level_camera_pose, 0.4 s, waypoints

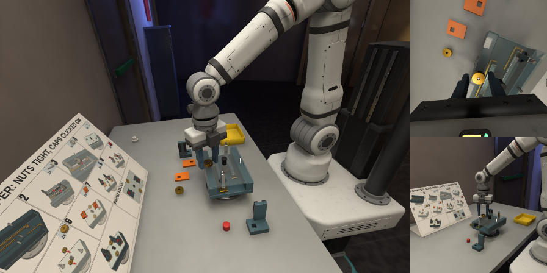R -13 361 461, 0 100 0, 84 0 54, 40. Base. Camera 474, -3 51 86, 100 6 0
R497590365500600500584500554040 B500500500

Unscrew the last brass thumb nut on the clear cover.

R497590365500600499592500461040
